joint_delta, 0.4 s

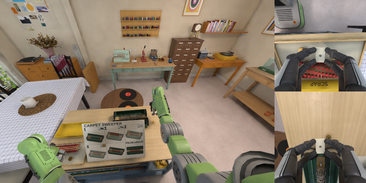R joints 2 28 30 41 137 124 -46, 630 -215 993, 0 0 -100, -100 -1 0, 21, tips 19 -18 146, 18 18 146, -18 19 147, -18 -18 146. L joints 50 -8 51 58 136 125 -8, 353 521 932, 0 -1 -100, 7 100 -1, 21, tips 19 19 145, 18 -18 145, -18 -19 146, -18 19 145. Torso joints 847. Base. Camera 117 -7 1703, 76 -7 -65, -9 -100 0

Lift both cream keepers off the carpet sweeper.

R507498503500499502492485t500508496i500487495m500485494r500515495 L499516447501534438567486t500498499i500503499m500503499r500497499
